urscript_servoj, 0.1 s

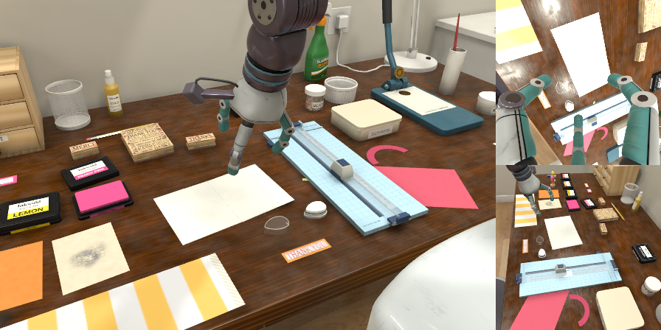R joints -13 42 111 7 56, 479 96 921, 32 7 -94, 70 -69 19, 83, tips 0 -46 123, 43 25 123, -43 25 123. Torso joints 675. Camera 12 308 1227, 76 -35 -55, -42 -91 0
servoj([-0.2225, 0.7362, 1.9404, 0.1263, 0.9780])
rq_move(77)
set_thumb([0.000, -0.046, 0.123])
set_index([0.043, 0.025, 0.123])
set_middle([-0.043, 0.025, 0.123])
set_torso([0.675])

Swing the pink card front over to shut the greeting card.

servoj([-0.2971, 0.8683, 1.7886, 0.0852, 0.9648])
rq_move(98)
set_thumb([0.000, -0.041, 0.122])
set_index([0.038, 0.022, 0.123])
set_middle([-0.038, 0.022, 0.123])
